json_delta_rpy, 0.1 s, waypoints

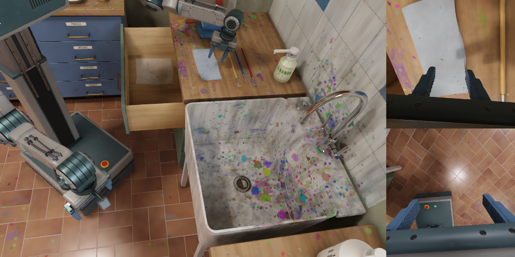R 599 -239 963, 0 0 -100, 0 -100 0, 110. L 502 595 924, -17 -10 -98, 86 47 -19, 52. Camera 949 -345 1795, -27 51 -82, 80 59 10

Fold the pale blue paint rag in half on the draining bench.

{"right": {"position": {"x": -0.3, "y": -0.3, "z": 1.1}, "rotation": {"roll": 0.0, "pitch": -0.1, "yaw": 0.0}}, "left": {"position": {"x": -13.9, "y": 3.9, "z": 7.2}, "rotation": {"roll": 1.0, "pitch": -4.1, "yaw": -21.6}, "grip": 0.62}}
